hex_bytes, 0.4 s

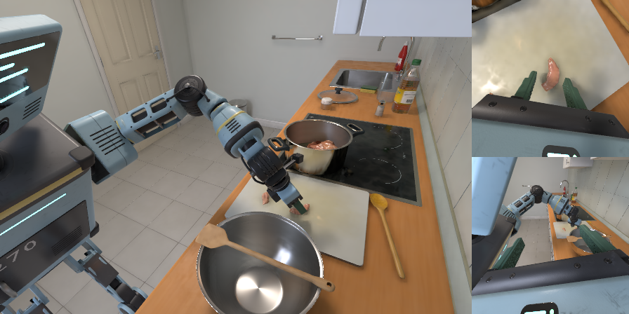R -349 215 189, 53 15 83, 84 -22 -49, 110. L 158 534 530, 49 85 16, 32 0 -95, 53. Camera 579, -3 55 83, 100 5 0

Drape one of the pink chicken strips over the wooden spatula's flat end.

80080080180080080000080C8118348047F880584C
